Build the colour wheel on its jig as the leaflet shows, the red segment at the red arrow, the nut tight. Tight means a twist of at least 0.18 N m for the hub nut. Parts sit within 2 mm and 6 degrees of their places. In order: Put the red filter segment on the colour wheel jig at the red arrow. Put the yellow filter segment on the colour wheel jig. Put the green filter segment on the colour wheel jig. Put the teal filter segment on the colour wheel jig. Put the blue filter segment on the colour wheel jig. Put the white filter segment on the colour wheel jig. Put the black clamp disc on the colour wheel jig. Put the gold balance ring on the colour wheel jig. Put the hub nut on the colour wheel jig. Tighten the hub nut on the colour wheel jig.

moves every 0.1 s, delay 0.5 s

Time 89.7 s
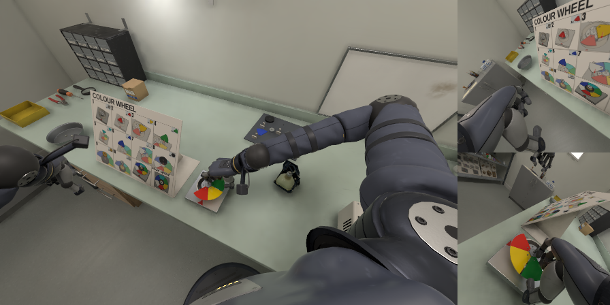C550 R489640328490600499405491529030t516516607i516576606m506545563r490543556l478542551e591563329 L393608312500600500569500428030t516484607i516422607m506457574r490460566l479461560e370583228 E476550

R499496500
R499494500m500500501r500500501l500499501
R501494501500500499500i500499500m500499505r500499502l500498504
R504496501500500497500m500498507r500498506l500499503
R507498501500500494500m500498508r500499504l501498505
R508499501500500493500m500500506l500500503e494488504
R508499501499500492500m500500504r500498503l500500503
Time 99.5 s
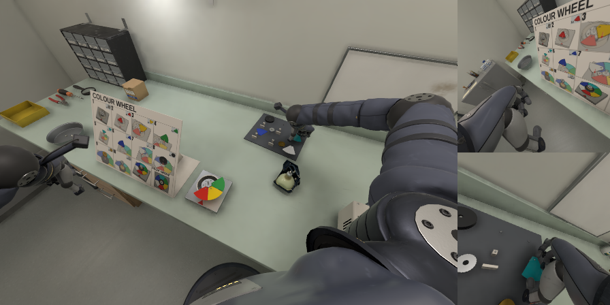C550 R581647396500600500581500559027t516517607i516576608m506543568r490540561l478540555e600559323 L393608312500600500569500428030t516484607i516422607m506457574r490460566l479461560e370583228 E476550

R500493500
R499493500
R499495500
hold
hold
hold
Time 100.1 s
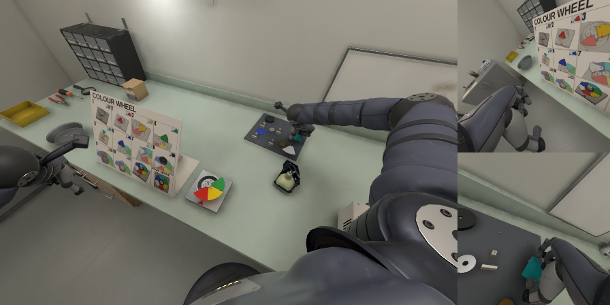C550 R581646396500600500581500559028t516517607i516576608m506544566r490541559l478541554e601558322 L393608312500600500569500428030t516484607i516422607m506457574r490460566l479461560e370583227 E476550

R500491500500497500500t500505499i501495499m500500499r499501499
R499482499500493500500m500500498r499501498l500500499
R498475498500487500500t500506499l500500498
R497473496499483500500m500500498r500501498
R495473495499481500500
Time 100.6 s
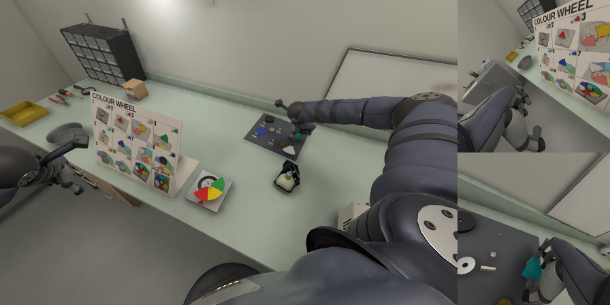C550 R581644396500600500581500559028t516517607i516576608m506544566r490541559l478541554e601558322 L393608312500600500569500428030t516484607i516422607m506457574r490460566l479461560e370583228 E476550

R492474494499481500500
R489476493499481500500
R487478492499481501500
R484481491499481501500
R482484490499481501500
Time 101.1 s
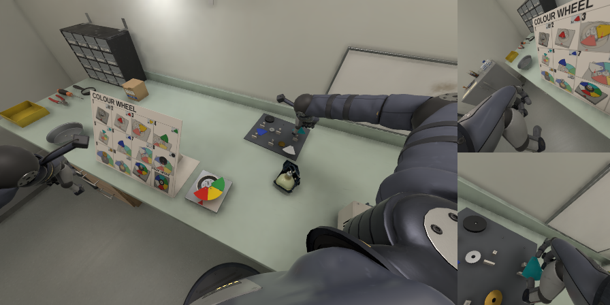C550 R580633395500600500567500574028t516518607i516576608m506545564r490543557l478541552e607555317 L393608312500600500569500428030t516484607i516422607m506457574r490460566l479461560e370583228 E476550

R480486489499481501500
R479488487499481501500
R478491486499481501500
R477493486499481501500
R477494486500481501500
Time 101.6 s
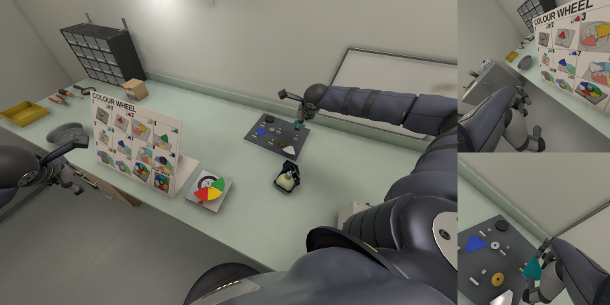C550 R573622390500600498537502593028t516518607i516576608m506545563r490543557l478541552e614553309 L393608312500600500569500428030t516484607i516422607m506457574r490460566l479461560e370583228 E476550

R477496486499481501500
R477497486499481501500
R477497486499481501500
R478499485499481501500
R478500485499481501500
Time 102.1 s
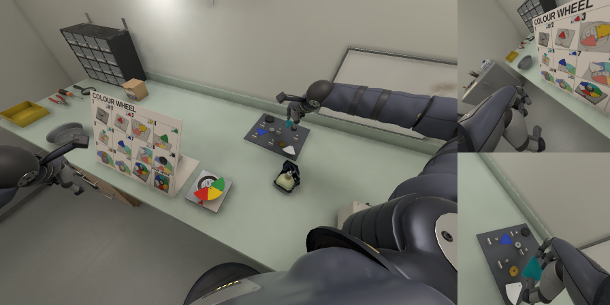C550 R561616384500600497502503600028t516518607i516576608m506545563r490543557l478541552e617553304 L393608312500600500569500428030t516484607i516422607m506457574r490460566l479461560e370583228 E476550

R477500486499481502500e498496503 Le500500500
R476501486499481502500
R477500486499481501500
R477501484499481501500
R477500485499481502500
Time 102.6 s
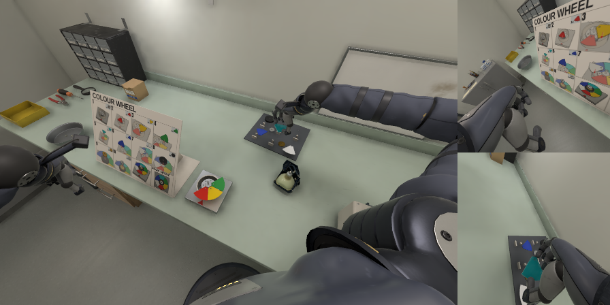C550 R550615377500600496470504595027t516518607i516576608m506545563r490543557l478541552e618553303 L393608312500600500569500428030t516484607i516422607m506457574r490460566l479461560e370583228 E476550

R477501485499481502500
R477501486500481502500
R476500486499481502500
R477499485499481501500
R476499485499481501500
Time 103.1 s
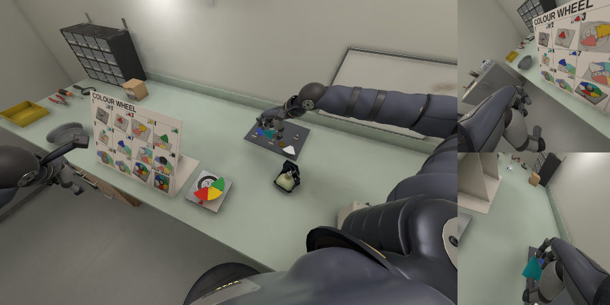C550 R536615368500600494436505576027t516518607i516576608m506545563r490543557l478541552e616552306 L393608312500600500569500428030t516484607i516422607m506457574r490460566l479461560e370583228 E476550

R476499485499481502500
R477499486499481502500e488496513
R478500486499481502500e486495514
R477500486499481502500
R477501486499481502500
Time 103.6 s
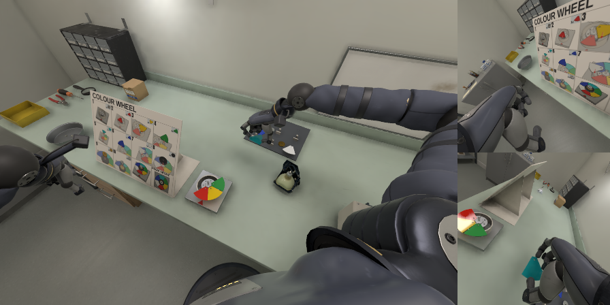C550 R524615360500600493413504549027t516518607i516576608m506545563r490543557l478541552e612551311 L393608312500600500569500428030t516484607i516422607m506457574r490460566l479461560e370583227 E476550

R478502486500481502500
R478502486500481502500
R477502485499481502500
R477503486499481502500
R477505486499481502500
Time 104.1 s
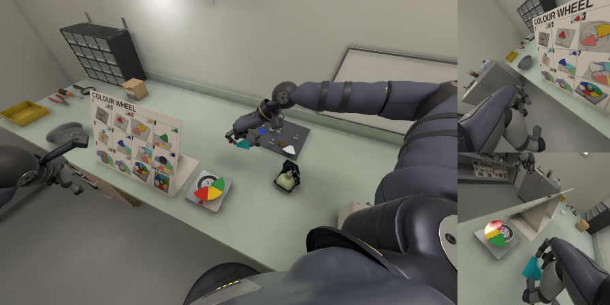C550 R511615352500600491401501515027t516518607i516576608m506545563r490543557l478541552e605550319 L392607312500600500569500428030t516484607i516422607m506457574r490460566l479461560e370583228 E476550

R477507487499482502500
R477508487499482502500e473506515
R479511487499481502500e472506514
R481514488500481503500
R485518489500482503500
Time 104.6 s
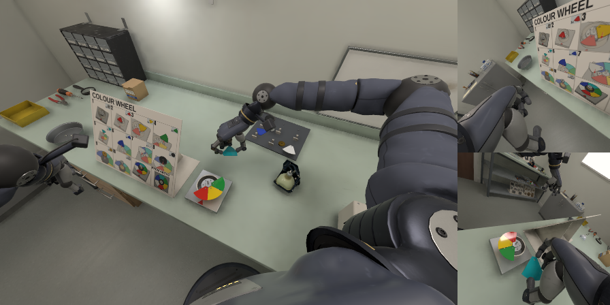C550 R499616345500600490402498480027t516518607i516576608m506545563r490543557l478541552e595552327 L393607312500600500569500428030t516484607i516422607m506457574r490460566l479461560e370583228 E476550

R488520492500482502500
R492521495499484502500
R496522497499487502500
R499523498500492501500
R500522499e492509501
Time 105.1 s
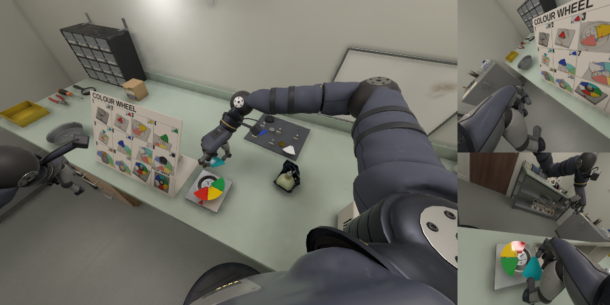C550 R487623338499599489415493448028t516518607i516576608m506545563r490543557l478541552e580556335 L393608312500600500569500428030t516484607i516422607m506457574r490460566l479461560e370583228 E476550

R500517499501499500500
R500511499
R500505499500500500500
R500501500
hold
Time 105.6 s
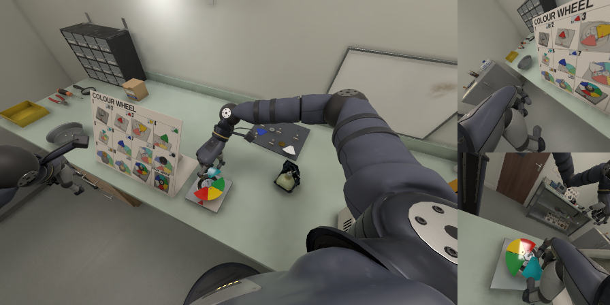C550 R485633336499599488429491430028t516518607i516576608m506545563r490543557l478541552e571565337 L393608312500600500569500428030t516484607i516422607m506457574r490460566l479461560e370583227 E476550

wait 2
R501501500500501500500
R502502499500501501500
R502503499500501501500
hold
R500501500
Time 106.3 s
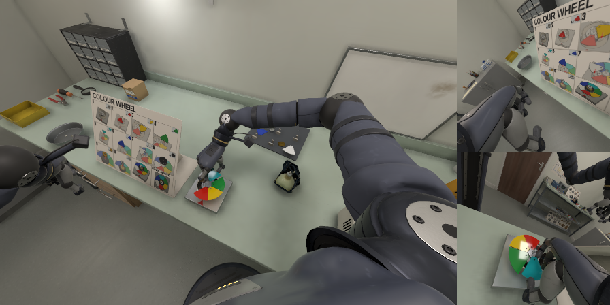C550 R484639336499599488430491429028t516518607i516576608m506545563r490543557l478541552e569567337 L393608312500600500569500428030t516484607i516422607m506457574r490460566l479461560e370583228 E476550

R499502500
hold
hold
hold
hold
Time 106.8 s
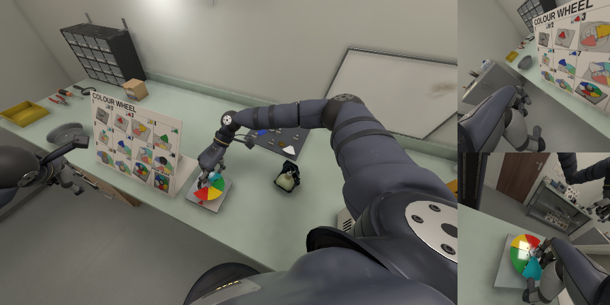C550 R485640335498599488429490430028t516518607i516576608m506545563r490543557l478541552e570568337 L393608312500600500569500428030t516484607i516422607m506457574r490460566l479461560e370583228 E476550

hold
hold
R501501500
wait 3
Rt500504498i500496499r500500499l500501499
Rt500501500i500499500l500501500
Rt500499500i500501500r500500501l500500501
Rt500497501i500502500r500500501l500499501
hold
R500500500
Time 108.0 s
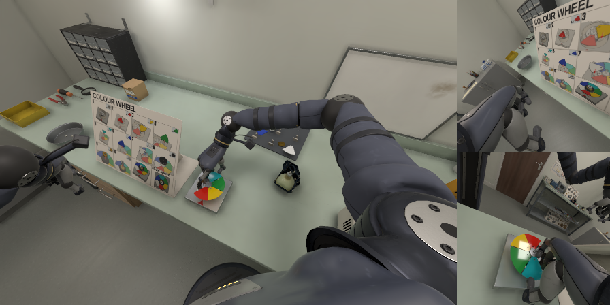C550 R485640335498599488429490430028t516518607i516576608m506545563r490543557l478541552e570568337 L393608312500600500569500428030t516484607i516422607m506457574r490460566l479461560e370583228 E476550

hold
hold
Ri500501501
R500498500
R500495500
R500494500m500500502r500499501l501500501
